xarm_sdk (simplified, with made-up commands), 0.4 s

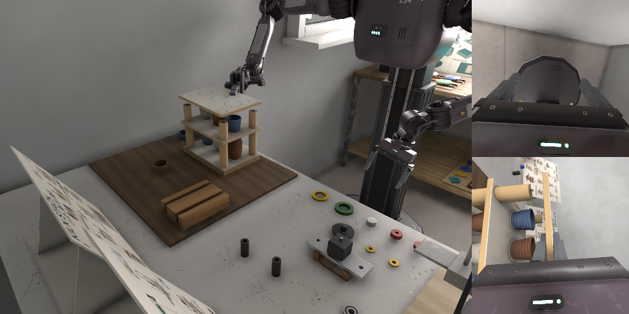R 520 -323 929, 77 64 -1, 1 1 100, 10. L 213 115 679, 22 -19 -96, 5 -98 20, 110. Base. Camera 1254 542 1322, -57 -66 -49, -75 66 -1
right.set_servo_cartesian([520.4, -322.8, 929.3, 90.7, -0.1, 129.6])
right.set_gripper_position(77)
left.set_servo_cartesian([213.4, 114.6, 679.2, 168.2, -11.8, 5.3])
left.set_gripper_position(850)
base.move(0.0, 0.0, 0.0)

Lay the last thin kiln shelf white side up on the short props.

right.set_servo_cartesian([521.3, -322.3, 919.4, 89.2, 0.3, 130.0])
right.set_gripper_position(0)
left.set_servo_cartesian([213.2, 114.8, 679.3, 168.2, -11.9, 5.3])
